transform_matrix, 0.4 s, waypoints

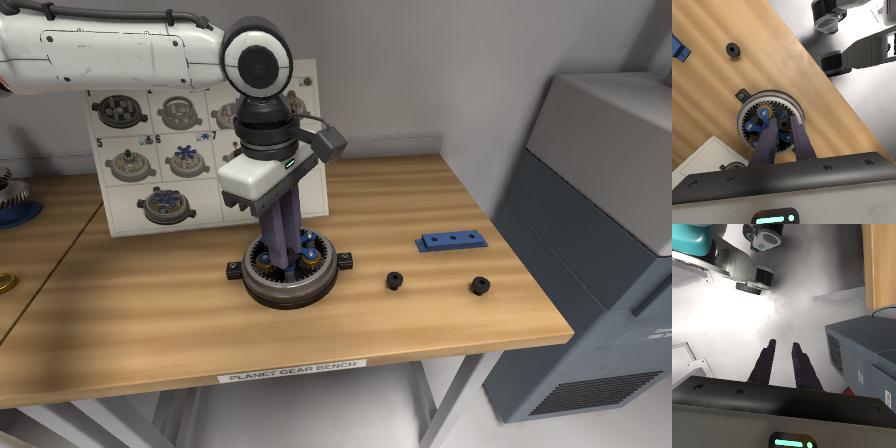R 302 -312 968, 0 0 -100, 99 10 0, 30. L 431 226 937, 1 0 -100, -100 10 -1, 24. Base. Head 22 40. Camera 149 32 1272, 71 29 -65, 38 -93 0
right matrix: -0.102 0.995 0.003 0.302 0.995 0.102 -0.002 -0.312 -0.002 0.003 -1.000 0.968; gripper: 0.030
left matrix: -0.098 -0.995 0.007 0.431 -0.995 0.098 0.000 0.226 -0.001 -0.007 -1.000 0.937; gripper: 0.024
base: 0.000 0.000 0.000
head: 0.387 0.702

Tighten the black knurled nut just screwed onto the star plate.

right matrix: -0.102 0.995 0.004 0.302 0.995 0.102 -0.001 -0.312 -0.002 0.003 -1.000 0.968
left matrix: -0.819 -0.573 0.005 0.429 -0.573 0.819 0.000 0.226 -0.004 -0.003 -1.000 0.937; gripper: 0.000
head: 0.386 0.702
